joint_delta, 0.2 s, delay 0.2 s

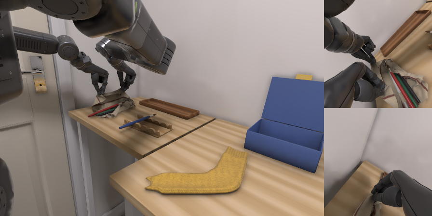R joints 68 33 -64 70 30 -85 91, 651 -301 96, 15 10 -98, 57 -82 1, 0, tips 16 43 126, 25 54 126, 7 48 126, -10 43 56, -22 42 51. L joints 84 -8 -98 55 65 -39 19, 577 -201 96, 22 -1 -98, -57 81 -14, 0, tips 16 -38 126, 25 -48 125, 4 -47 125, -10 -43 56, -22 -42 51. Torso joints 327. Base. Camera -242 -285 273, 93 -22 -30, -22 -97 3

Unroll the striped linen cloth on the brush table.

R503458496423498564470500t500519493i497490497m498492496r500500500l501499500 L465492541429512499399500t501481493i497508497m501507496r500501500l500500500 B500500500
